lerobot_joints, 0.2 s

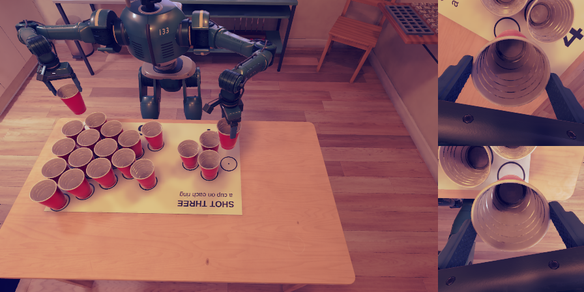R joints 98 88 -78 129 -77 105 -151, 304 -354 250, 0 0 -100, 24 -97 0, 90. L joints 98 54 -83 85 94 -105 -41, 503 331 267, 0 0 -100, -95 -30 0, 90. Torso joints 332. Base. Camera 1108 296 975, -58 0 -81, -1 100 1
{"right_j1.pos": 98.1, "right_j2.pos": 87.7, "right_j3.pos": -78.2, "right_j4.pos": 129.5, "right_j5.pos": -76.9, "right_j6.pos": 105.0, "right_j7.pos": -150.5, "right_grip.pos": 82, "left_j1.pos": 98.3, "left_j2.pos": 53.6, "left_j3.pos": -82.5, "left_j4.pos": 84.8, "left_j5.pos": 93.7, "left_j6.pos": -104.9, "left_j7.pos": -40.6, "left_grip.pos": 82, "t1.pos": 331.8, "forward.pos": 0.0, "left.pos": 0.0, "turn_left.pos": 0.0}

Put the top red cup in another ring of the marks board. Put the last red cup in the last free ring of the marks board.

{"right_j1.pos": 95.1, "right_j2.pos": 89.8, "right_j3.pos": -80.2, "right_j4.pos": 131.0, "right_j5.pos": -80.5, "right_j6.pos": 101.2, "right_j7.pos": -152.7, "right_grip.pos": 81, "left_j1.pos": 96.7, "left_j2.pos": 54.2, "left_j3.pos": -82.8, "left_j4.pos": 83.7, "left_j5.pos": 92.5, "left_j6.pos": -103.4, "left_j7.pos": -46.5, "left_grip.pos": 81, "t1.pos": 331.8, "forward.pos": 0.0, "left.pos": 0.1, "turn_left.pos": 0.0}
